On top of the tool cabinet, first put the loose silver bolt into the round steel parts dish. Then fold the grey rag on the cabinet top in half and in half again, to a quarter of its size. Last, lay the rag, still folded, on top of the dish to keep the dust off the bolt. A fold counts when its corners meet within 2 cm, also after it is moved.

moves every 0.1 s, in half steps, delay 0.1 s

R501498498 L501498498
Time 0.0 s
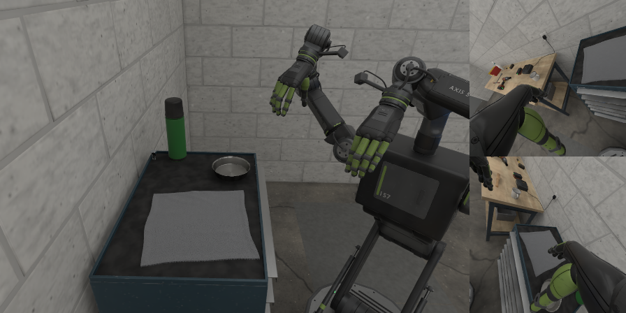C529 R546584480500600501429501430096t515488623i521606624m504606625r487607622l472604602e570585553 L578591413500600500571500570096t515512623i521394624m504394625r487393622l472396602e655564385

hold
R501498496498500499500
R498500492492502494500
R495500489485504492500e498512507 L502500499
R492500486480506487500e499514511
R491498482475508484500e497518511
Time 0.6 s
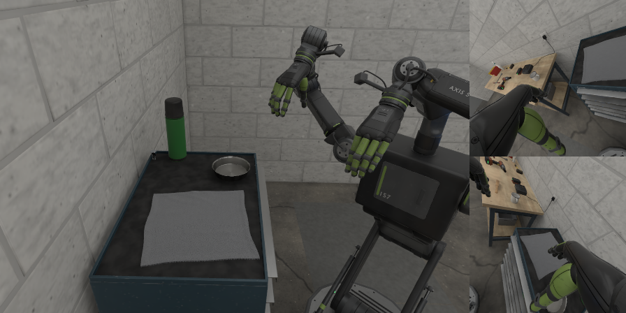C529 R545584478505600493428498431096t515488623i521606624m504606625r487607622l472604602e570587554 L578591413500600500571500570096t515512623i521394624m504394625r487393622l472396602e655564385

R488496479469510480500e493522512
R482494474464510475500e494528514
R480490473458512470500e492532515
R475486472453514466500e490536515
R471480471449516460500e488538516
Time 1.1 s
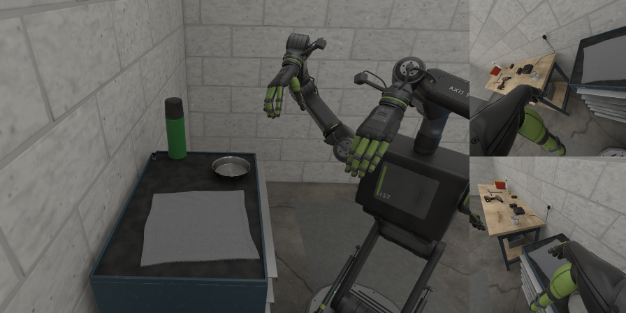C529 R541583471525588460420495440096t515488623i521606624m504606625r487607622l472604602e568592557 L578591413500600500571500570096t515512623i521394624m504394625r487393622l472396602e655564385

R465476473445516453500e485542515
R457472473442518448500e483546513
R450468477438518443500e480550510
R441464482436518437500e479550506
R428464487435518431500e478548502
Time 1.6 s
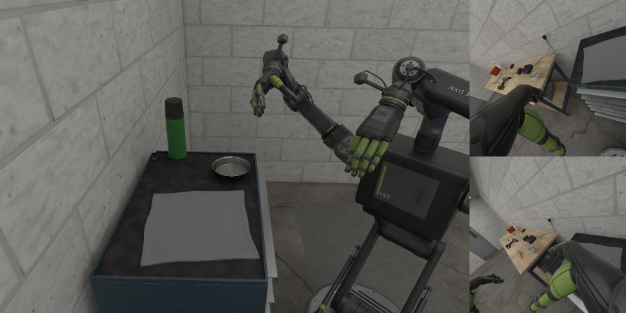C529 R531574463547537419412508453096t515488623i521606624m504606625r487607622l472604602e564603560 L578591413500600500571500570096t515512623i521394624m504394625r487393622l472396602e655564385

R417468493433516426500e475550499
R406476498434514421500
R394488501433514419500
R384502502434514413500
R378518504435512410500e465548481
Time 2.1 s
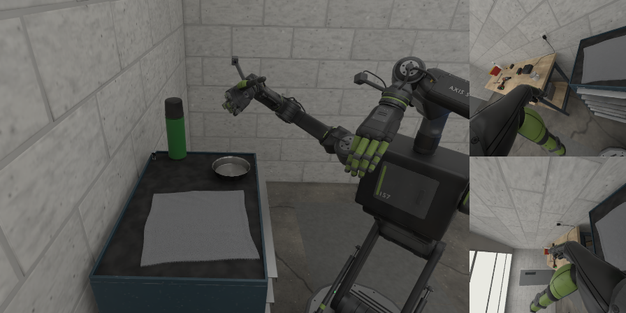C529 R505565461530453417424541449096t515488623i521606624m504606625r487607622l472604602e557617559 L578591413500600500571500570096t515512623i521394624m504394625r487393622l472396602e655564385

R374538503434512408500e462546476
R374550505432512409500e467536472
R373552520428514408500
R377546541422518408500
R389542557417520413500e476516474
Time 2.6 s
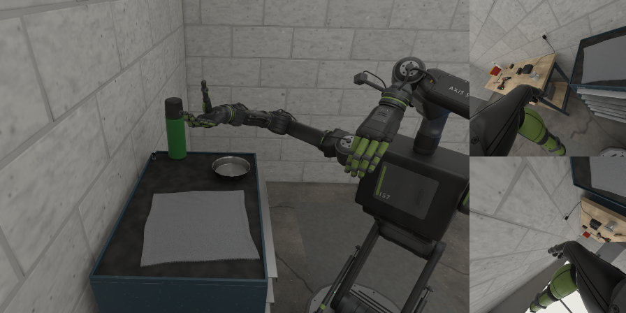C529 R468575466460416464461551424096t515488623i521606624m504606625r487607622l472604602e548627552 L578592413500600500571500570096t515512623i521394624m504394625r487393622l472396602e655564385

R402552559414522418500e478506473 Le496496501
R416562555414524425500e477500471 Le496500501
R431572549413526429500e475502472
R449578541418528438500e479496471 Le497502503
R466580535423530443500e484494471
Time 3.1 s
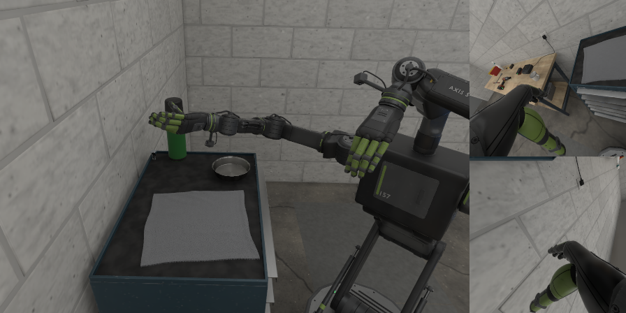C529 R441593482411464529466508406096t515488623i521606624m504606625r487607622l472604602e541630544 L578591413500600500571500570096t515512623i521394624m504394625r487393622l472396602e655564385

R482572532427532450500e482490472 Le497502503
R494570524432536457500e484488471
R506562521438540464500e485484471
R513554517443540468500e488480474 L504498499
R519544517451540473500e489480476
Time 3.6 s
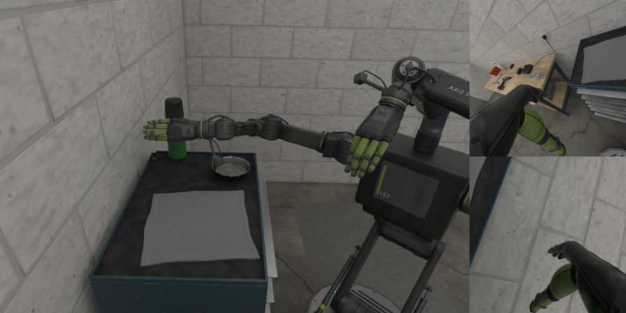C529 R438615490424529559435474429096t515488623i521606624m504606625r487607622l472604602e537627537 L578592413500600500571500570096t515512623i521394624m504394625r487393622l472396602e655564385

R526536518456540477500e493482481
R529528515462538484500e493480481
R531522514467536487500e493482483
R530514512472534489500e493486483
R528510511477532492500e496484487
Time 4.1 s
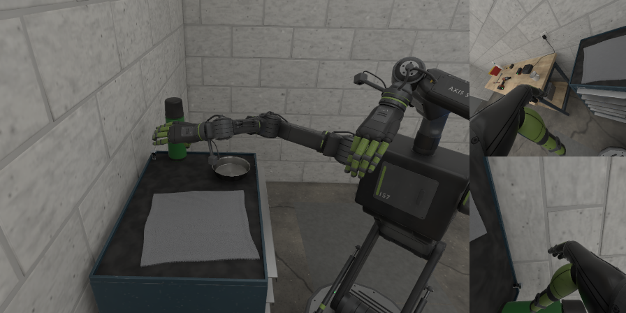C529 R445626494454563563411468467096t515488623i521606624m504606625r487607622l472604602e534622531 L578591413500600500571500570096t515512623i521394624m504394625r487393622l472396602e655565385

R525506507482528495500e496484487
R523502508484524496500e497488490
R519500507489518497500e498488492
R516500506493514498500
R511498503496508499500
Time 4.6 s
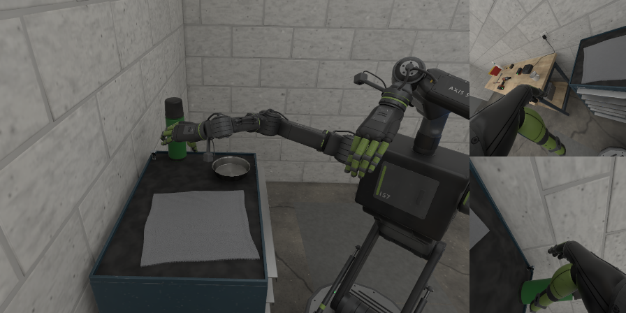C529 R451628497471574561405469493096t515488623i521606624m504606625r487607622l472604602e534618529 L578592413500600500571500570096t515512623i521394624m504394625r487393622l472396602e655564385

hold
hold
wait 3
R506494500
hold
hold
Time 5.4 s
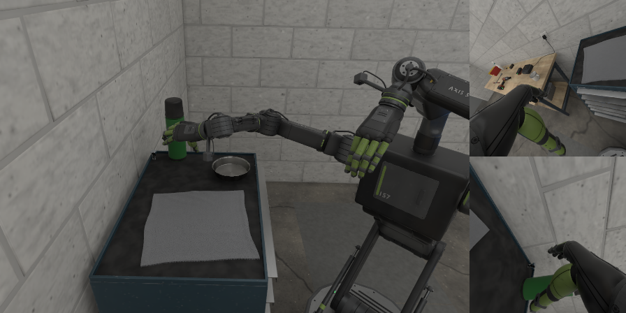C529 R452629497473575560405470495096t515488623i521606624m504606625r487607622l472604602e534618528 L578592413500600500571500570096t515512623i521394624m504394625r487393622l472396602e655564385

hold
R478506517505502503500t500506501i500494501m500493500r500493500l500495503
R452516535509502504500t500512501i500488501m500488500r500488500l500491505
R440524544511500503500t500512501i500486501m500488500r500488500l501491504
R440524544511500503500t500512500i500488500m500488500r500488500l501490504
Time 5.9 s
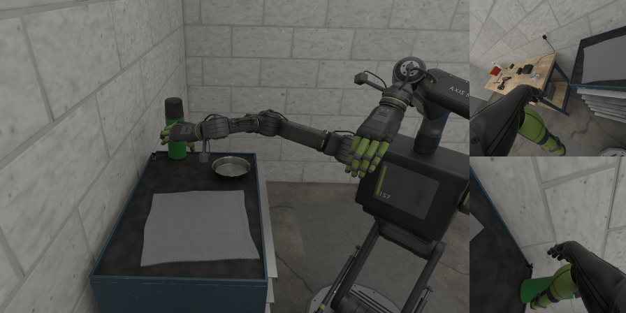C529 R447630501473573563405469495090t515494624i521599626m504600625r488600622l472600605e533618528 L578591413500600500571500570096t515512623i521394624m504394625r487393622l472396602e655564385

R442520544512500505500t500512500i500489500m500488500r500488500l500492503
R441520542512498505500t500512500i500489500m500488500r500488500l500490502
R442522544512498505500t500502500i500499500m500496500r500494500l500494501e488500474
R444522543509500504500t500510500i500496500m500498500r500495500l500494500e488500466
R449526546509500504500t500503500i500496500m500495500r500496500
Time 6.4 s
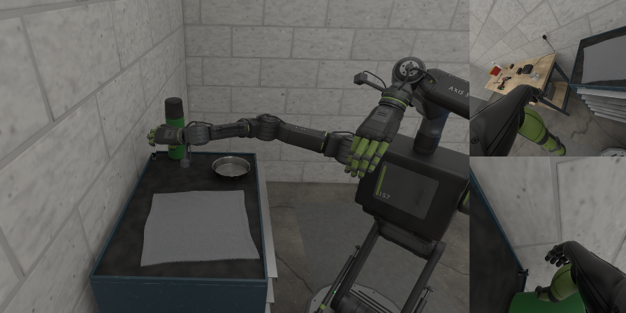C529 R430637512471565570406467492056t515511624i521582626m504582625r488582622l473584610e531620523 L578592413500600500571500570096t515512623i521394624m504394625r487393622l472396602e655564385

R457534546507498504500t500503500m500495500l500497500
R467538545505498503500t500502500m500499500l500498500
R479538541t501516498i500492499m500497499
R487534535501500502500t500500499i500499500m500499500
R493530527t500497500
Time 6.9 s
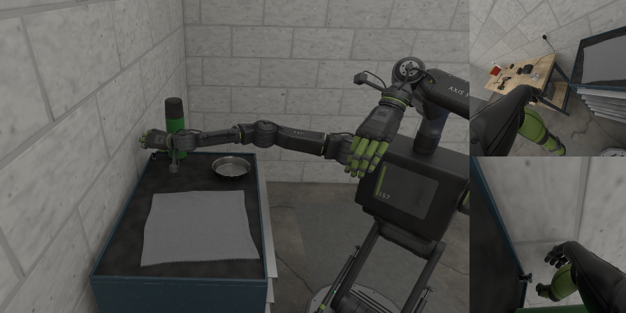C529 R418647524470561574406466490044t515519624i521576625m504579625r488578622l472580610e529624516 L578592413500600500571500570096t515512623i521394624m504394625r487393622l472396602e655564385

R498518515
hold
hold
hold
hold
R504496501
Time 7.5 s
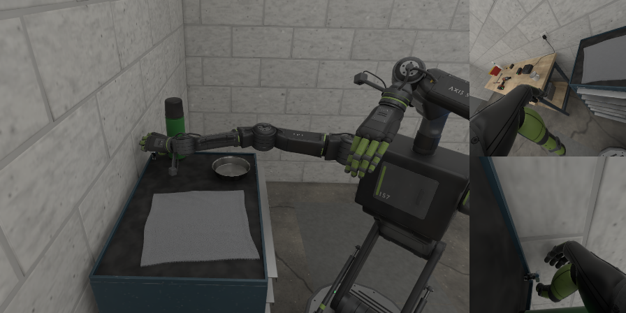C529 R417652528470561574407466490046t515516624i521577626m504578625r488578622l472580610e529626515 L578592413500600500571500570096t515512623i521394624m504394625r487393622l472396602e655565385

R503500503
R502510508
R499516513
R498518515
R500516515501498502500
R501514516
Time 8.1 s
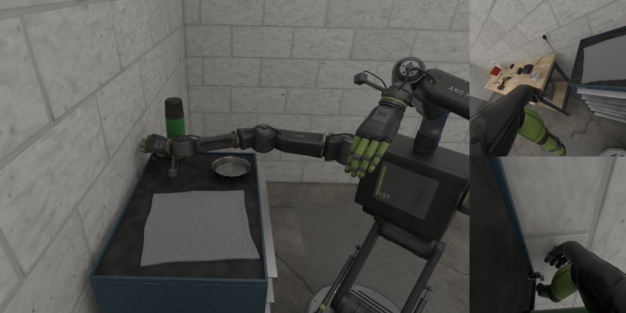C529 R416655530470561574407466490046t515516624i521577626m504578625r488578622l472580610e528628514 L578592413500600500571500570096t515512623i521394624m504394625r487393622l472396602e655565385

R501514518
R500516515500500500500
R501512510
R502502506
hold
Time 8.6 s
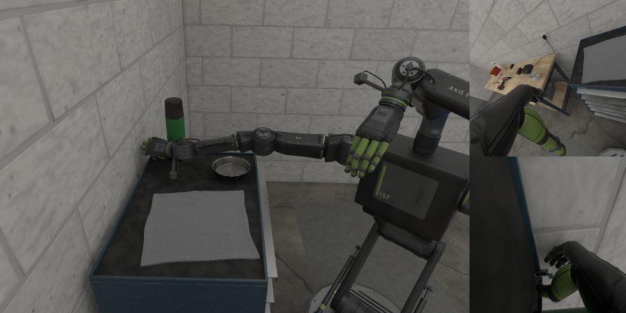C529 R415660535469560574407466489046t515516624i521577626m504578625r488578622l472580610e528631514 L578592413500600500571500570096t515512623i521394624m504394625r487393622l472396602e655565385

hold
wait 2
Rt500505500i500494500m500495500r500495500l500496500
hold
Ri500494500m500495500r500495500l500496500
Rt500504500i500494500m500495500r500495500l500496500
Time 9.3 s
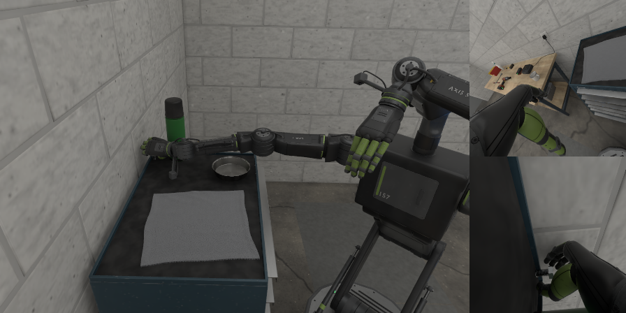C529 R414660535469560574407465489039t515520624i521572626m504574625r488575622l472577610e528631513 L578592413500600500571500570096t515512623i521394624m504394625r487393622l472396602e655565385

Rt500504500i500494500m500495500r500495500l500496500
Ri500494500m500495500r500495500l500496500
Rt500504500i500494500m500495500r500495500l500495500
Rt500504500i500494500m500495500r500495500l500495500
Rt500504500i500493500m500495500r500495500l500495500
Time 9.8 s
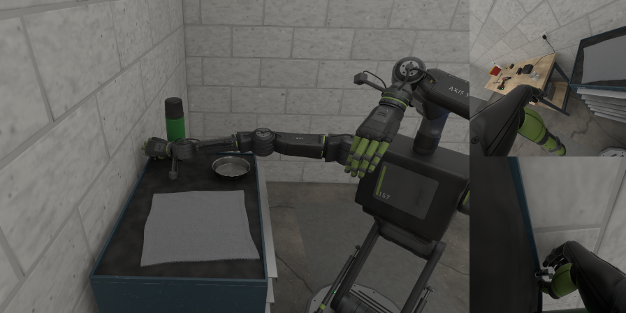C529 R414660535469560574407465489026t515525624i521564626m504567625r488567622l472571610e528631513 L578592413500600500571500570096t515512623i521394624m504394625r487393622l472396602e655565385

Rt499504500i500493500m500495500r500495500l500494500
Rt499505500i500493500m500494500r500495500l500494500
Rt499500500i500493500m500494500r500495500l500494500
Rt501503499i500496498m500499499r500491500l501491500
Rt501510497i500495497m500499498
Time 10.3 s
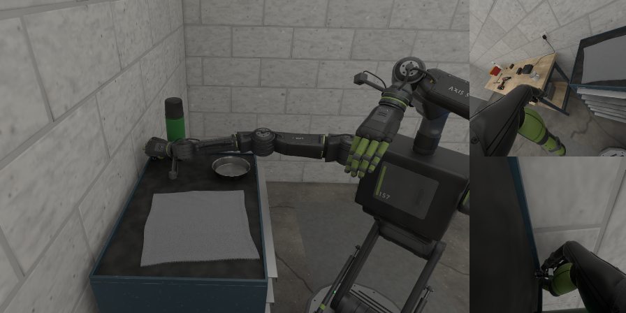C529 R414660535469560574407465489015t515528625i521555627m504560626r488559622l472562610e528631513 L578592413500600500571500570096t515512623i521394624m504394625r487393622l472396602e655565385

Rt502517496i499494497
Rt502516496i499493497m500498499
Ri499490497m500496499l500499500
R506496498t501513496i499488496m500495498r500499500l500498500
hold
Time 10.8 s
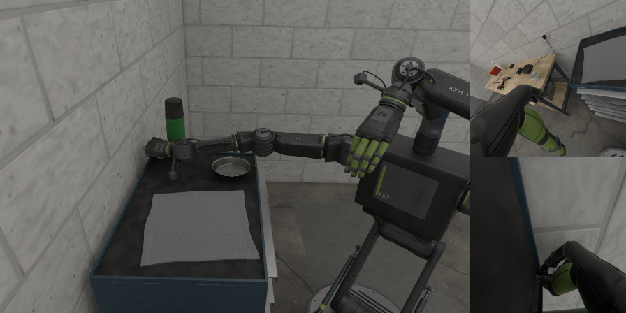C529 R414660535469560574407465489012t515531624i521556626m504560625r488552622l473554610e528631513 L578592413500600500571500570096t515512623i521394624m504394625r487393622l472396602e655565385

hold
hold
R513466473
R524436447
R545424439495500497500
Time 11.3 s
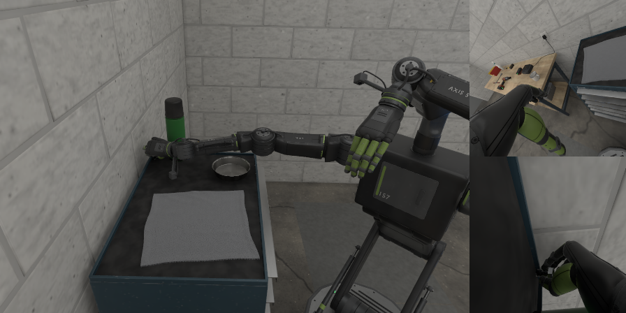C529 R415658533469560574407466489011t515531624i521556626m504559625r488551622l473553610e528630515 L578592413500600500571500570096t515512623i521394624m504394625r487393622l472396602e655565385

R561434445493500496500
R574444452488500495500e520472555
R581454456486500494500
R586458459485500492500
R586458459485500492500
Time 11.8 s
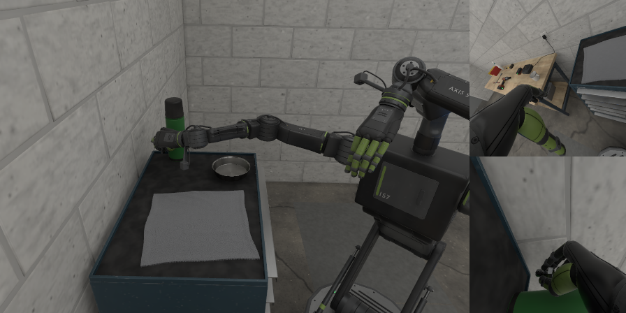C529 R431642518471567569406468491011t515531624i521556626m504559625r488551622l473553610e533622529 L578591413500600500571500570096t515512623i521394624m504394625r487393622l472396602e655565385

R589462462483502492500
R593468467481502491500
R598480480475500486500
R601490490471500485500
R601496498466500485500t500513496m500497499
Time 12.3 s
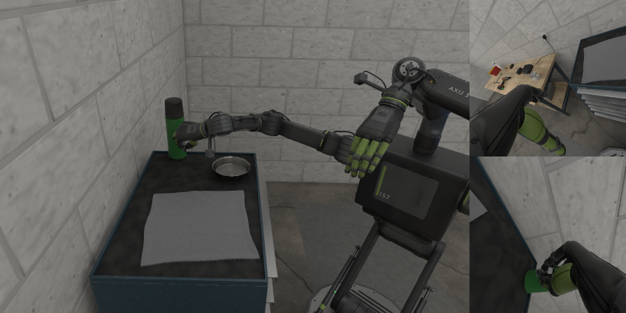C529 R455635509476579556404474495011t515531624i521556626m504559625r488551622l473553610e539623539 L578592413500600500571500570096t515512623i521394624m504394625r487393622l472396602e655565385

R601500498466500485500
R601504498468500484500
R601510496468500484500
R593520498471500485500
R585528501475500486500
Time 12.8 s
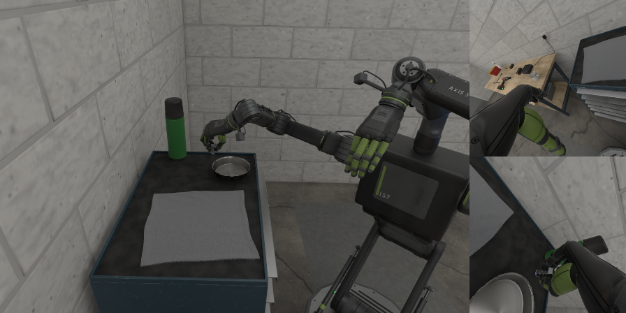C529 R482637508487594531401486501012t515531624i521556626m504559625r488551622l473553610e548628552 L578591413500600500571500570096t515512623i521394624m504394625r487393622l472396602e655565385

R573528500478500488500
R558524500481500491500
R535514498
hold
R501498498499500498500
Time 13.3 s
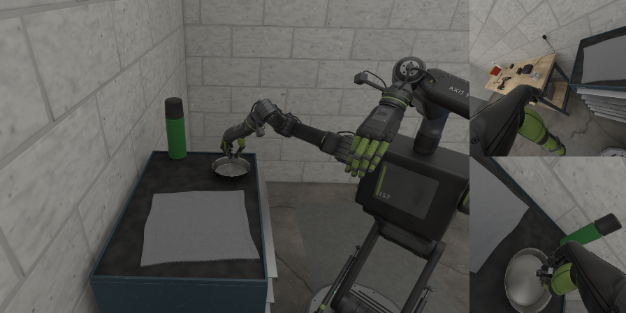C529 R499643508494599514400494502012t515531624i521556626m504559625r488551622l473553610e557634560 L578591413500600500571500570096t515512623i521394624m504394625r487393622l472396602e655565385

hold
R499500498
R495518497e505510503
R491538498499500498500e510512507
R493546498e516512512
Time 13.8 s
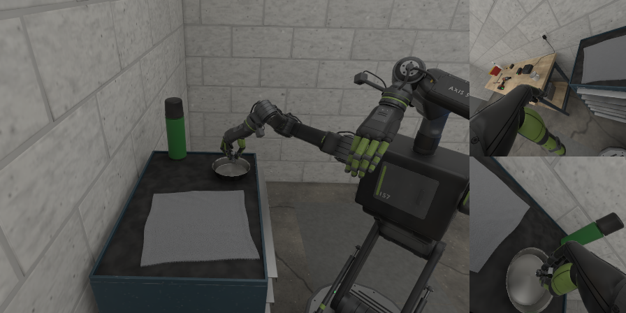C529 R499645508495599514400495502012t515531624i521556626m504559625r488551622l473553610e557635560 L578591413500600500571500570096t515512623i521394624m504394625r487393622l472396602e655565385

R499546498e515514510
R502538499e515512510
R502528499
R502514499
hold
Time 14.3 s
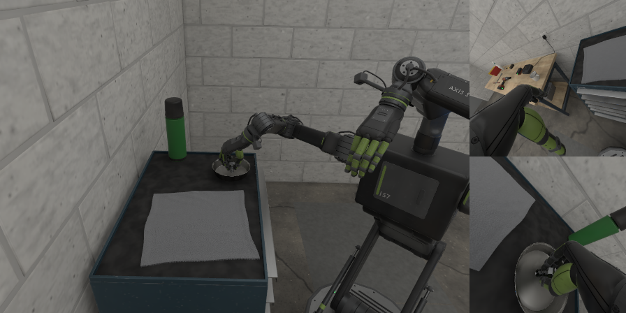C529 R497657508496599514400496502012t515531624i521556626m504559625r488551622l473553610e560637562 L578591413500600500571500570096t515512623i521394624m504394625r487393622l472396602e655564385

hold
hold
Rt501506499i500494498m500498500
Rt501500500i500501500m500499500
Rt500498500i500502500m500502500r500502500l500502500
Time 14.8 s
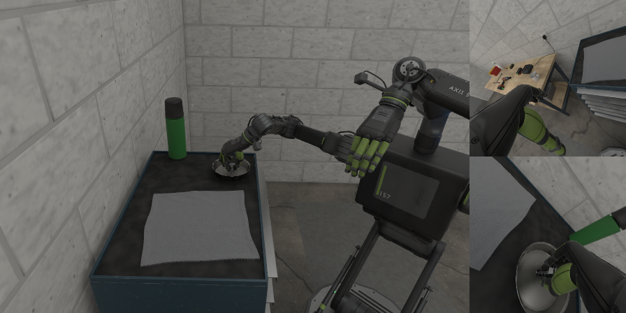C529 R497657508496599513400496502012t514531624i521556626m503559625r488551622l473553610e560637563 L578591413500600500571500570096t515512623i521394624m504394625r487393622l472396602e655564385

Rt500496500i500504500m500504500r500505500l500505500
Rt500491499i500512499m500509499r500511500l500516500
Rt501492500i500513499m500509500r500515500l500513500
Rt501497500i500509499m500506500
Rt501502501i500503500m501502501r500508500l500506500
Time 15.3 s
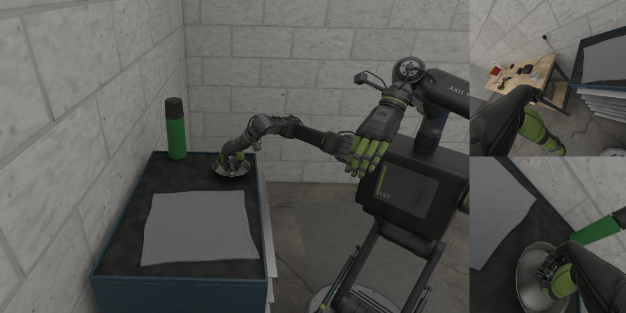C529 R497657508496599514400496502030t514523624i521567626m503568625r488562622l473565610e560637563 L578591413500600500571500570096t515512623i521394624m504394625r487393622l472396602e655564385

Rr500504500
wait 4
R501498498
hold
R501500498
hold
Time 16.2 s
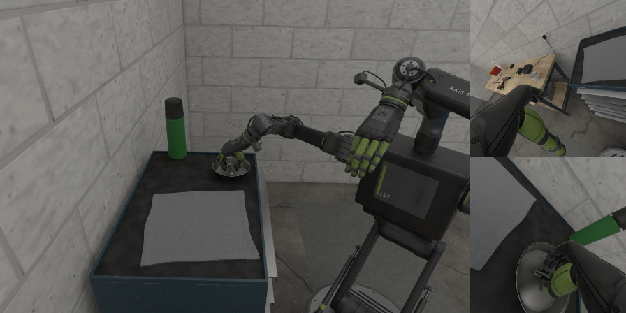C529 R497657507496599514400496502030t515524625i521570625m504570626r488570622l473571610e560637563 L578591413500600500571500570096t515512623i521394624m504394625r487393622l472396602e655564385

hold
hold
R503454495 L498502499500502500500t500489501i500511501m500512500r500512500l500509504
R505416490498498501500 L491512498500504500500
R513418473496494501500 L467536495501512502500t500487501i500513500m500512500r500511500l500507503
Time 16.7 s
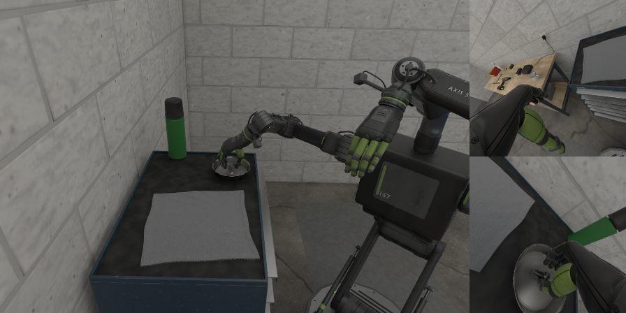C529 R498651507496599513400496502030t515524625i521570625m504570626r488570622l473571610e559637562 L578592414500600500572500570090t515506624i521402626m504401625r488400622l472401605e655564385

R520448459494492500500 L445558491501520502500t500488500i500511500m500512500r500512500l501507503
R523472450494492500500 L433572490500526500500t500488500i500512500m500512500r500512500l501518503e457536481
R523490448494492500500 L429574493501526502500t500489500i500512500m500512500r500512500l500519502e458538483
R523496450492490500500 L430574495499526502500t500489500i500512500m500512500r500512500e455542482
R526496451491490498500 L432572494499526502500t500490500i500512500m500512500r500512500e454546484
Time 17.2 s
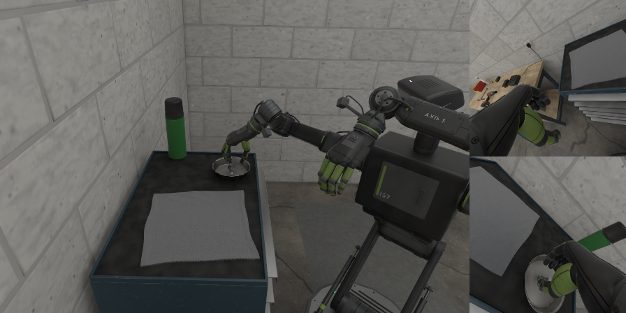C529 R503642496495600507400495495030t515524625i521570625m504570626r488570622l473571610e553632557 L561609412499600500584501554053t515488625i521420625m504419625r488418622l472423609e646572380

R526496451491492498500 L433572492501526504500t500491500i500505500m500505500r500507500l500504500e454548486
R524500452492492500500 L433574492501526504500t500496500i500505500m500505500r500505500
R521506457494494500500 L433574492499524502500t500497500m500503500r500503500
R519516463496496499500 L433576492499522502500i500502500m500501500
R516524470 L434574496501520504500t501491498i500505499m500503499
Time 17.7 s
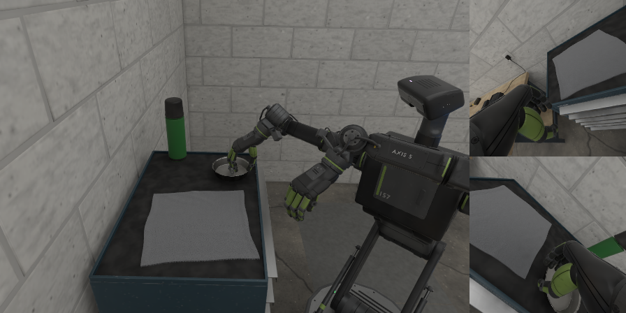C529 R508643483495600500401495488030t515524625i521570625m504570626r488570622l473571610e550629554 L542629409498600499594502533033t515478625i521431625m504430625r488430622l472427609e633586376

R516530475 L436574495501520504500t500497500i500502500m500501500e450576500
R512532478 L440572494499518502500t499500500i500499500
R512530478 L444568493499516502500
R512524482 L451558495501514502500t500501500e464568512
R510520485 L462546496501510502500e470560513
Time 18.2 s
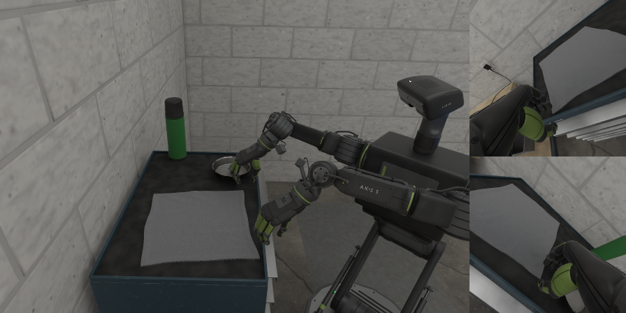C529 R511652477496600500401496487030t515524625i521570625m504570626r488570622l473571610e548629552 L525649407496600499599504517030t515475624i521431625m504431625r488430622l472428609e621603377

L480526497501506502500
R506502498 L496506499
hold
hold
hold
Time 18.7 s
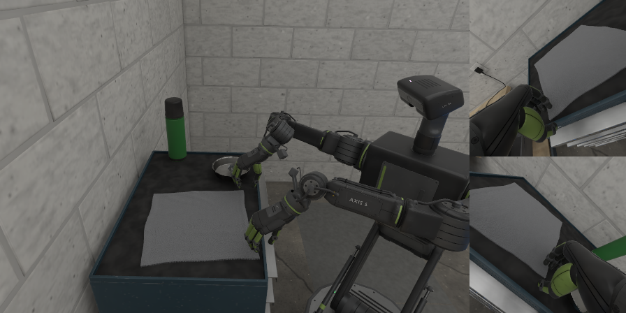C529 R512654475496600499401496487030t515524625i521570625m504570626r488570622l473571610e548628552 L521654407496600500599504513030t515475624i521431625m504431625r488430622l472428609e618612378

hold
L504496499
hold
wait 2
R491510498501500502500 L489510499
R480522497 L473524499
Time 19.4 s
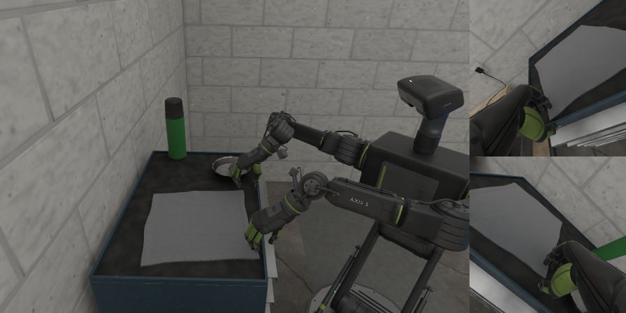C529 R512654475496600499401496487030t515524625i521570625m504570626r488570622l473571610e548628552 L521654407496600500599504513030t515475624i521431625m504431625r488430622l472428609e618611378

R475528499 L465532502498500501500
R477526498 L467528501
R489516499 L482514501
L498502501
R504496499
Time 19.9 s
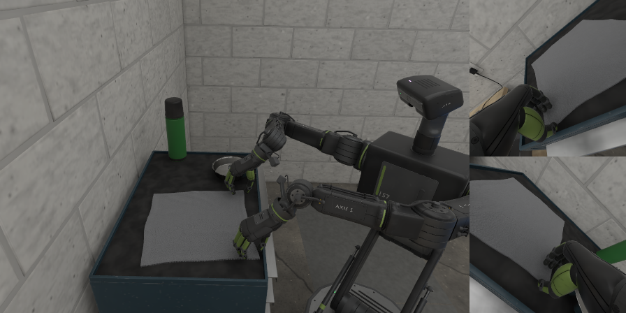C529 R506661475496600500401496487030t515524625i521570625m504570626r488570622l473571610e548629552 L513661407496600499599504513030t515475624i521431625m504431625r488430622l472428609e612617385

R504496499
L502498499
R502500499 L500500500
R502502501 L502502501
R502504501 L504504501
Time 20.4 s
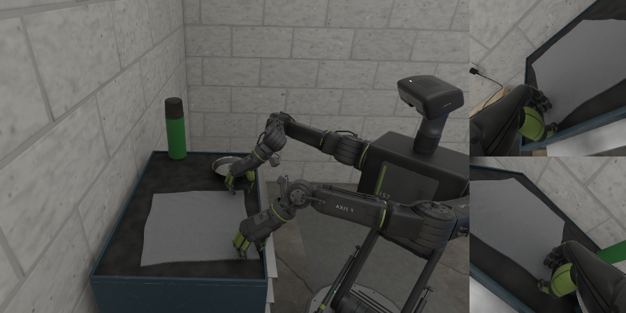C529 R506661474495600500401495487030t515524625i521570625m504570626r488570622l473571610e548629552 L513661407496600499599504513030t515475624i521431625m504431625r488430622l472428609e612617385

R504504499 L504504499
R504502499 L504502499
R502502499 L504504499
R502504499
R502504499 L502504501t500501500
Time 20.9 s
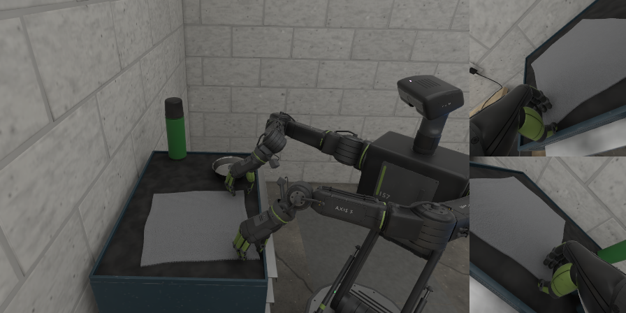C529 R506662475495600500401495487030t515524625i521570625m504570626r488570622l473571610e548629552 L513662407495600499599505513030t515475624i521431625m504431625r488430622l472428609e612618385

Rm499500500
R502504499
Rt500500499m500500499
Lt500501501
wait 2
Rt500504500i500495500m500496500r500495500l500495499 Lt500495500i500504500m500505500r500505500l500505500
Rm500497501
